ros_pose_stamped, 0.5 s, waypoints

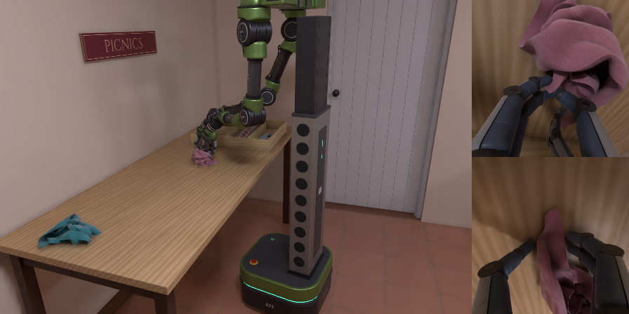R 572 -36 17, -1 3 -100, -99 -16 1, 52, tips 0 -35 146, 12 34 146, -12 34 147. L 476 46 43, 7 -5 -100, 95 30 5, 0, tips 0 2 145, 12 -6 147, -12 0 147. Base. Camera -659 1671 726, 48 -81 -34, -87 -50 -3
right_pose: {position: {x: 0.5723, y: -0.0356, z: 0.0169}, orientation: {x: -0.760, y: 0.649, z: 0.014, w: 0.007}}
right_gripper: {position: 0.0523}
right_thumb: {thumb_x: 0.0000, thumb_y: -0.0354, thumb_z: 0.1455}
right_index: {index_x: 0.0115, index_y: 0.0342, index_z: 0.1465}
right_middle: {middle_x: -0.0115, middle_y: 0.0339, middle_z: 0.1469}
left_pose: {position: {x: 0.4760, y: 0.0456, z: 0.0432}, orientation: {x: 0.593, y: 0.804, z: 0.000, w: 0.042}}
left_gripper: {position: 0.0000}
left_thumb: {thumb_x: 0.0000, thumb_y: 0.0023, thumb_z: 0.1453}
left_index: {index_x: 0.0115, index_y: -0.0057, index_z: 0.1470}
left_middle: {middle_x: -0.0115, middle_y: -0.0004, middle_z: 0.1468}
base: {forward: 0.0000, left: 0.0000, turn_left: 0.000}

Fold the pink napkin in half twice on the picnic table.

right_pose: {position: {x: 0.5713, y: -0.0360, z: 0.0136}, orientation: {x: -0.759, y: 0.651, z: 0.017, w: 0.005}}
right_gripper: {position: 0.0364}
right_thumb: {thumb_x: 0.0000, thumb_y: -0.0278, thumb_z: 0.1456}
right_index: {index_x: 0.0115, index_y: 0.0254, index_z: 0.1465}
right_middle: {middle_x: -0.0115, middle_y: 0.0237, middle_z: 0.1469}
left_pose: {position: {x: 0.4763, y: 0.0461, z: 0.0432}, orientation: {x: 0.596, y: 0.802, z: -0.003, w: 0.041}}
left_thumb: {thumb_x: 0.0000, thumb_y: -0.0164, thumb_z: 0.1340}
left_index: {index_x: 0.0115, index_y: 0.0097, index_z: 0.1390}
left_middle: {middle_x: -0.0115, middle_y: 0.0153, middle_z: 0.1385}
base: {forward: 0.0005, left: -0.0002, turn_left: 0.000}
